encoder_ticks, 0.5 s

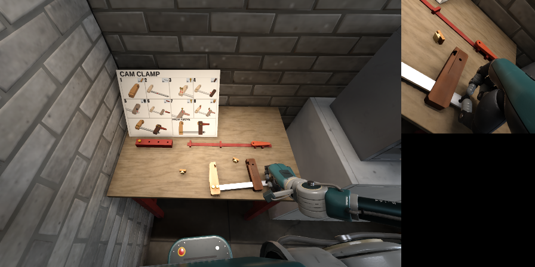R joints -11 87 -47 130 -11 -42 97, 322 -288 31, 5 2 -100, 100 -1 5, 1, tips 18 34 106, 19 57 108, 6 44 67, -10 42 60, -21 41 54. Torso joints 794. Base. Head -5 55. Camera 123 -11 675, 57 -4 -82, -8 -100 0
1926,3035,1513,3527,1919,1570,3154,1,18,34,106,19,57,108,6,44,67,-10,42,60,-21,41,54,794,0,0,2048,1994,2676

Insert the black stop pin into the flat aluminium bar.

1926,3027,1512,3517,1917,1575,3150,0,18,36,105,19,53,106,6,44,67,-10,42,59,-21,41,53,794,0,0,2048,1995,2675
